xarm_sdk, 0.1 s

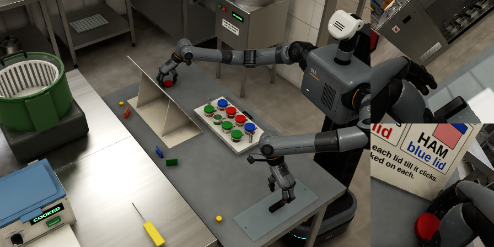R 610 -616 17, 0 0 -100, 99 -17 0, 43, tips 16 16 123, 26 75 125, 6 76 124, -13 40 61. L 549 308 85, 1 0 -100, 14 -99 0, 50, tips 16 -13 123, 27 -80 125, 6 -80 125, -13 -40 66. Base. Camera 1240 1019 1349, -29 -67 -68, -90 43 -3
right.set_servo_cartesian([609.8, -615.5, 17.2, 179.9, -0.2, 80.3])
right.set_gripper_position(381)
right.move_thumb(16.4, 15.8, 123.5)
right.move_index(26.1, 75.1, 124.7)
right.move_middle(5.6, 75.6, 124.4)
right.move_ring(-13.2, 40.3, 60.8)
left.set_servo_cartesian([549.0, 308.1, 84.9, 179.8, -0.4, 8.2])
left.set_gripper_position(442)
left.move_thumb(16.3, -13.4, 123.2)
left.move_index(26.5, -79.6, 124.6)
left.move_middle(5.6, -79.9, 124.7)
left.move_ring(-13.1, -40.1, 66.5)
base.move(0.0, 0.0, 0.0)

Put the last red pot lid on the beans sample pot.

right.set_servo_cartesian([610.8, -616.3, 39.9, 179.8, -0.1, 80.3])
right.set_gripper_position(253)
right.move_thumb(17.4, 25.8, 122.5)
right.move_index(26.1, 69.0, 124.5)
right.move_middle(5.6, 69.6, 123.4)
right.move_ring(-13.2, 40.3, 58.7)
left.set_gripper_position(443)
left.move_thumb(16.4, -13.1, 123.2)
left.move_index(26.5, -79.8, 124.6)
left.move_middle(5.6, -79.6, 125.0)
left.move_ring(-13.3, -40.2, 65.9)
base.move(-0.1, 0.0, 0.0)
